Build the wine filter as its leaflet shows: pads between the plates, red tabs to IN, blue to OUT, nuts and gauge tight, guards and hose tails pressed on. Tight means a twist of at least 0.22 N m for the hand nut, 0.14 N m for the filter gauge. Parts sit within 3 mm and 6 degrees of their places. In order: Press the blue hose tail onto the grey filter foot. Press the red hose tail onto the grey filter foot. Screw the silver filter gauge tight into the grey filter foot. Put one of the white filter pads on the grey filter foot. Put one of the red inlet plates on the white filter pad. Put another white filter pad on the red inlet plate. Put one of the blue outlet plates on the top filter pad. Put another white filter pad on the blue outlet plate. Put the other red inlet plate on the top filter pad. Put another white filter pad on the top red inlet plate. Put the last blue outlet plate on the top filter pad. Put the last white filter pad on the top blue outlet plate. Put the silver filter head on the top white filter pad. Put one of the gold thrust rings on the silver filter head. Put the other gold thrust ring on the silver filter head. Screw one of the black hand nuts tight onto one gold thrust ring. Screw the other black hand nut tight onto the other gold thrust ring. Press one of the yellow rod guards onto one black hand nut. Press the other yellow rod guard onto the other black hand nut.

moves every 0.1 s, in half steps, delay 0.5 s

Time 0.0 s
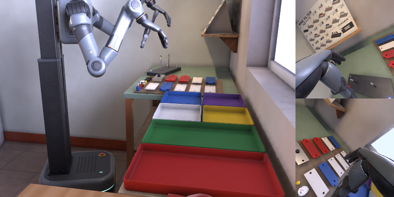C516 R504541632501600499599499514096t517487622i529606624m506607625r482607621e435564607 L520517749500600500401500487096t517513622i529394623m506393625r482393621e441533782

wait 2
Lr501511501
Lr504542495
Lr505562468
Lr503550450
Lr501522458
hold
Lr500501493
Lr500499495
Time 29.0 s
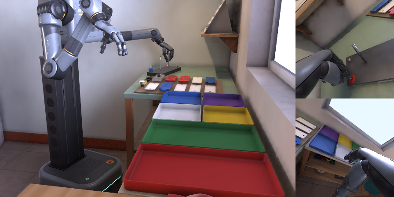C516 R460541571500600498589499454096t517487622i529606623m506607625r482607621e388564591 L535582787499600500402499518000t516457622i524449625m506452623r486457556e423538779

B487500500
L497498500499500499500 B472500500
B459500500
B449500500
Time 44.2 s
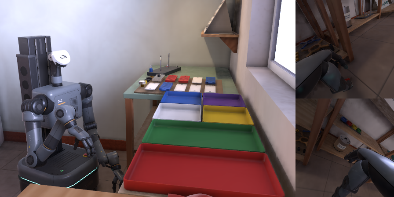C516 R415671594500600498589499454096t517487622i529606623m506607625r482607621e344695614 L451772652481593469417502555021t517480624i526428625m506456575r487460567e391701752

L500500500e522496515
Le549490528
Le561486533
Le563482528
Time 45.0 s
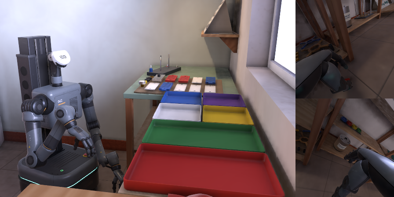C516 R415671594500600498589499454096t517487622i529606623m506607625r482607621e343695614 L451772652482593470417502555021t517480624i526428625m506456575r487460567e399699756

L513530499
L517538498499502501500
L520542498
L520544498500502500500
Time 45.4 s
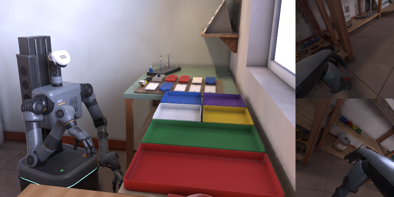C516 R415671594500600498589499454096t517487622i529606623m506607625r482607621e343695614 L451772652482594470417502555021t517480624i526428625m506456575r487460567e412694760

L518544499e501504463
L516536499e505502468
L511528500e505500476
L506516500e502500487
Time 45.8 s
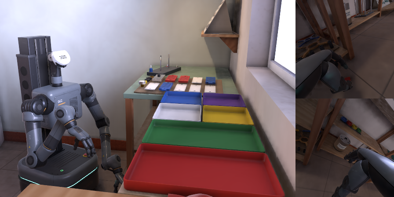C516 R415671594500600498589499454096t517487622i529606623m506607625r482607621e344695614 L455779652481593469417501556021t517480624i526428625m506456575r487460567e414695755

Le499500496
hold
hold
hold
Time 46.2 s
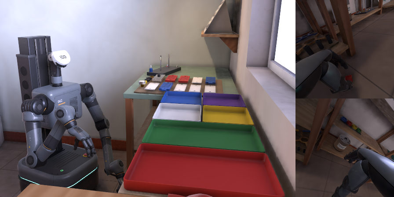C516 R415671594500600498589499454096t517487622i529606623m506607625r482607621e343695614 L458788652481593470418501557021t517480624i526428625m506456575r487460567e414695748

hold
Le513494502
L500502500
L504512502506500500500
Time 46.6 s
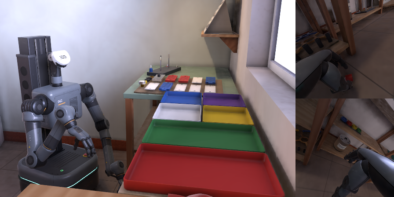C516 R415671594500600498589499454096t517487622i529606623m506607625r482607621e343695614 L458788652481593470418501557021t517480624i526428625m506456575r487460567e414696747

L504520499510500499500
L506522497
L501522499503500500500
L500518500
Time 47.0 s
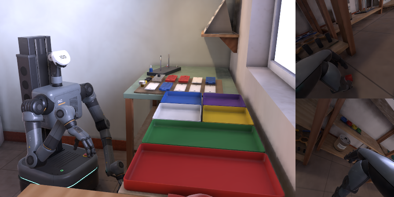C516 R415671594500600498589499454096t517487622i529606623m506607625r482607621e343695614 L458788652481593470418502557021t517480624i526428625m506456575r487460567e416695747

L500514500t500496500i500502500
L501512501t500494500i500505500e496502487
Lt500494500e502500493
L500502500t500495500i500505500
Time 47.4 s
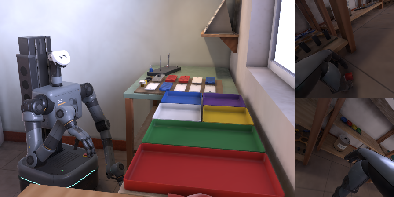C516 R415671594500600498589499454096t517487622i529606623m506607625r482607621e343695614 L459793652481595474418499557021t517480624i526428625m506456575r487460567e416695742

Lt500494500i500505500
Li500505500
Lt500493499i500505500
Lt500491499i500505500
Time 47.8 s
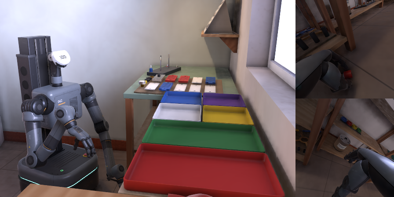C516 R415671594500600498589499454096t517487622i529606623m506607625r482607621e343695614 L459795652481595474418499557016t517476624i525432625m506456575r487460567e415696740

L501502501i500505500
L500492500t500491499i499505500
L499480501t500491498i499504499
L492466500t502487496i499513494m500500497r500500498
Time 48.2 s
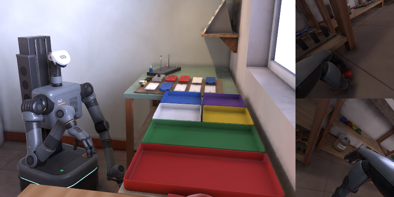C516 R415671594500600498589499454096t517487622i529606623m506607625r482607621e343695614 L459795652481595474418499557012t517475625i525438625m506456575r487460567e415695740

L484458504t503484495i499517492r500500497
L479448504t503486496i499514494m500500497r500500497e531478550
L474444505t504484495i499515494m500500497r500500497e531476547
L479454504t504482495i499516494m500500497r500500497e523480536
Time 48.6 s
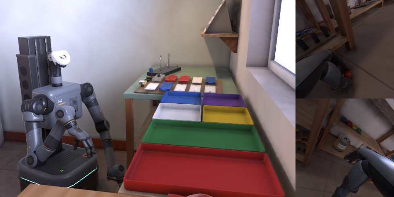C516 R415672594500600498589499454096t517487622i529606623m506607625r482607621e343695614 L459793652481595474418499557007t516471624i525439626m506456575r487460567e417695742

L484466501t504480494i498518493m500500497r500500497e516486523
L493480501t504482495i498517493m500500497r500500497
Lt504489497i499511496m500500497r500500497
L500500500i499509497m500500497
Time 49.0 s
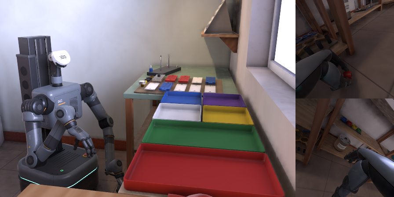C516 R415671594500600498589499454096t517487622i529606623m506607625r482607621e343695614 L455783652482595474417499556006t515471624i525441624m506456571r487460563e423691753

Lm500500497r500499498
hold
R500496500 L500496500i499510496m500499498r500499499
R500490500e501490501 L500490500e500490500
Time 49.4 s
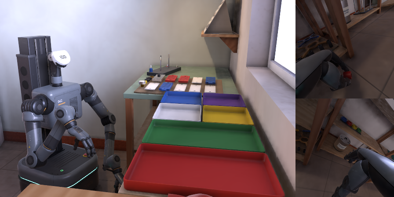C516 R415671594500600498589499454096t517487622i529606623m506607625r482607621e343695614 L453778653481595474417499556006t515471624i525441625m506456567r487460559e425689756

R500482500e499482501 L500484500t503489498r500499499e499482499
R500478500e499476501 L500478500e499476499
R499472501e499472501 L500472500e500472500
R499466501e499464501 L500466500e500464500
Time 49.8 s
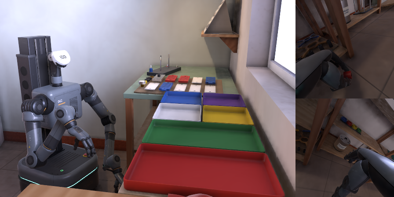C516 R415671594500600498589499454096t517487622i529606623m506607625r482607621e344695614 L453777653481595474418499557007t516471624i525441625m506456564r487459557e425689756

R500458500e500460500 L500460500e500460500
R500454500e504456499 L500454500e501458501
R500448500e509454495 L500448500e504454504
R500452500e506456494 L500452500e503456503
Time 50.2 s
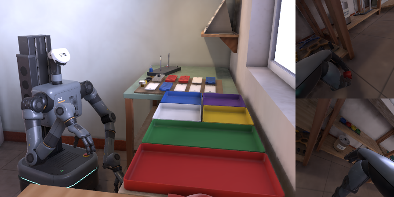C516 R415666594500600498589499454096t517487622i529606623m506607625r482607621e344690614 L453773653481595474418499557007t516472624i525441625m506455563r486458556e425684756

R500456500e499456493 L500456500e501458501
R500458500e499458499 L500458500e500458500
R500456500e499456496 L500456500e501456501
R500460500e501460504 L500460500e499458499
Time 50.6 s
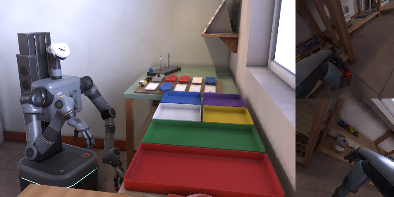C516 R415656594500600498589499454096t517487622i529606623m506607625r482607621e345680614 L453763653481595474417499556007t516472624i525441625m506455563r486458556e425674757

R500460500e501460504 L500460500t504489497r500499500e499458499
R500458500e499458499 L500458500e500458500
R500456500e496456493 L500454500e501456501
R500458500e500458500 L500458500e500458500
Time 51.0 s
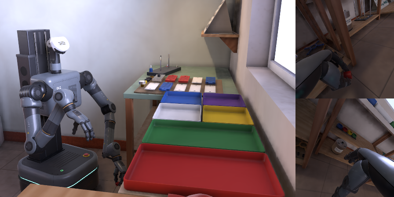C516 R415647594500600498589499454096t517487622i529606623m506607625r482607621e345671613 L453753653481595474418499557007t516472624i525441625m506455563r486458556e426665757

R500458500e499458499 L500458500e500458500
R500458500e499458499 L500458500e500458500
R500460500e501460504 L500460500e499460499
R500460500e503462509 L500460500e499460499
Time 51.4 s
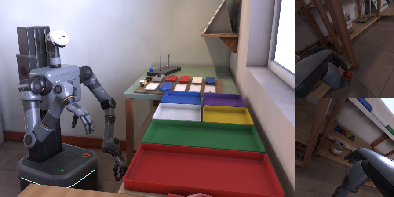C516 R415638594500600498589499454096t517487622i529606623m506607625r482607621e345662613 L453744653481595474418499557007t517472624i525441625m506455563r486457556e426656757

R500458500e497458497 L500458500e500458500
R499458501e496458496 L500456500e500458500
R499458501e500460503 L500458500e500458500
R500456500e499458499 L499458501e500458500
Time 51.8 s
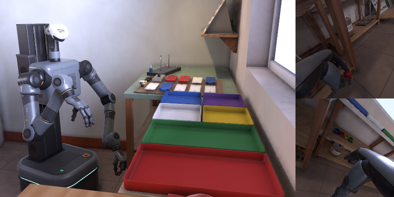C516 R415629594500600498589499454096t517487622i529606623m506607625r482607621e345653613 L453735653481595474418499557007t517472624i525441625m506455563r486457556e426647757

R500458500e499458499 L500458500e500458500
R500460500e500460503 L500458500e500458500
R500458500e499458496 L500458500e500458500
R500458500e500458497 L500458500e500458500
